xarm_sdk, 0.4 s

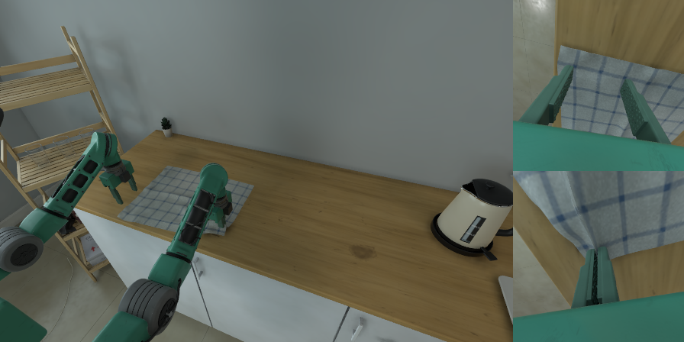R 595 -205 884, 0 0 -100, 100 0 0, 2. L 572 203 928, 0 0 -100, 100 0 0, 69. Base. Camera 73 -570 1655, 71 30 -63, 37 -93 -3
right.set_servo_cartesian([595.3, -205.4, 884.4, 179.9, 0.1, 90.0])
right.set_gripper_position(19)
left.set_servo_cartesian([571.7, 202.8, 927.6, -179.9, -0.2, 89.8])
left.set_gripper_position(562)
base.move(0.0, 0.0, 0.0)

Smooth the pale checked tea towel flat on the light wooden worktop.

right.set_servo_cartesian([598.0, -205.6, 858.7, 179.8, 0.1, 90.1])
right.set_gripper_position(0)
left.set_servo_cartesian([560.5, 155.1, 920.5, -179.9, -0.2, 89.8])
left.set_gripper_position(505)
base.move(0.0, -0.1, 0.0)
